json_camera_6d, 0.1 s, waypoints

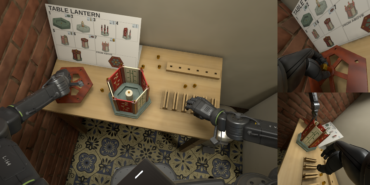R 209 74 895, -15 13 98, -72 -69 -2, 25, tips 12 21 104, 17 58 106, 3 58 105, -10 58 102, -23 60 92. L -321 -50 1048, 0 34 94, 33 89 -32, 16, tips 12 -23 105, 21 -50 105, 5 -52 105, -9 -35 49, -18 -35 44. Base. Camera 1063, 0 -34 -94
{"right": {"position": [0.209, 0.074, 0.895], "rotation": [-0.673, 0.711, -0.204, -0.723, -0.690, -0.019], "gripper": 0.025, "thumb": [0.012, 0.021, 0.104], "index": [0.017, 0.058, 0.106], "middle": [0.003, 0.058, 0.105], "ring": [-0.010, 0.058, 0.102], "little": [-0.023, 0.060, 0.092]}, "left": {"position": [-0.321, -0.050, 1.048], "rotation": [0.943, -0.313, 0.114, 0.333, 0.887, -0.320], "gripper": 0.016, "thumb": [0.012, -0.023, 0.105], "index": [0.021, -0.050, 0.105], "middle": [0.005, -0.052, 0.105], "ring": [-0.009, -0.035, 0.049], "little": [-0.018, -0.035, 0.044]}, "base": [0.000, 0.000, 0.000]}

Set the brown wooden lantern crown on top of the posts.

{"right": {"position": [0.210, 0.073, 0.894], "rotation": [-0.673, 0.711, -0.203, -0.723, -0.690, -0.020], "gripper": 0.025, "thumb": [0.012, 0.020, 0.105], "index": [0.017, 0.058, 0.106], "middle": [0.003, 0.058, 0.105], "ring": [-0.010, 0.058, 0.102], "little": [-0.023, 0.059, 0.092]}, "left": {"position": [-0.276, -0.078, 0.958], "rotation": [0.943, -0.316, 0.104, 0.333, 0.887, -0.320], "gripper": 0.001, "thumb": [0.012, -0.031, 0.103], "index": [0.019, -0.047, 0.104], "middle": [0.005, -0.049, 0.104], "ring": [-0.009, -0.035, 0.049], "little": [-0.018, -0.035, 0.044]}, "base": [0.000, 0.000, 0.000]}
